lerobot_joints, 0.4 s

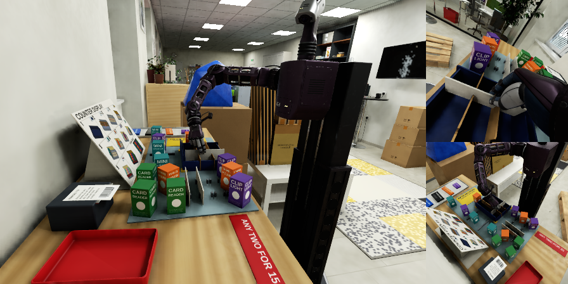R joints 97 37 -131 94 -30 32 116, 441 -65 75, -23 8 -97, 18 98 4, 0, tips 12 33 105, 20 43 105, 5 46 105, -8 36 47, -18 35 43. Torso joints 757. Base. Camera 583 772 386, -21 -93 -30, -98 21 4
{"j1.pos": 96.6, "j2.pos": 36.5, "j3.pos": -131.4, "j4.pos": 94.3, "j5.pos": -30.2, "j6.pos": 31.9, "j7.pos": 115.6, "grip.pos": 0, "thumb_x.pos": 12.3, "thumb_y.pos": 33.0, "thumb_z.pos": 104.6, "index_x.pos": 20.5, "index_y.pos": 42.8, "index_z.pos": 105.4, "middle_x.pos": 5.2, "middle_y.pos": 45.6, "middle_z.pos": 105.4, "ring_x.pos": -8.1, "ring_y.pos": 35.9, "ring_z.pos": 47.0, "little_x.pos": -18.3, "little_y.pos": 34.7, "little_z.pos": 43.1, "t1.pos": 757.1, "forward.pos": 0.0, "left.pos": 0.0, "turn_left.pos": 0.0}

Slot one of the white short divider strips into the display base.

{"j1.pos": 94.8, "j2.pos": 36.1, "j3.pos": -131.0, "j4.pos": 93.1, "j5.pos": -30.2, "j6.pos": 31.4, "j7.pos": 114.5, "grip.pos": 0, "thumb_x.pos": 14.8, "thumb_y.pos": 43.9, "thumb_z.pos": 100.7, "index_x.pos": 18.0, "index_y.pos": 36.9, "index_z.pos": 103.4, "middle_x.pos": 4.8, "middle_y.pos": 40.7, "middle_z.pos": 103.2, "ring_x.pos": -8.2, "ring_y.pos": 36.1, "ring_z.pos": 46.9, "little_x.pos": -18.1, "little_y.pos": 34.8, "little_z.pos": 43.2, "t1.pos": 757.1, "forward.pos": -0.1, "left.pos": 0.2, "turn_left.pos": 0.0}
